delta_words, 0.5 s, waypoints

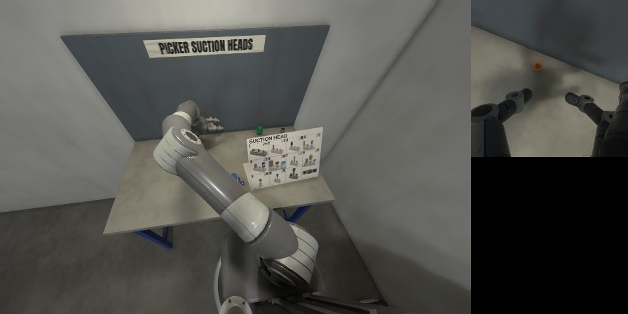R -208 699 750, 5 90 43, 90 -23 38, 59, tips 0 -44 170, 30 124 157, 0 39 166, -30 125 157. Base. Head -7 52. Camera 819, 0 78 62, 100 0 0

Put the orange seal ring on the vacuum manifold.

R left 40 down 49 away 66 tipaway 6 cw 16 tipleft 8 close 16t500506495i500497502m500494498r500498502 B500500500
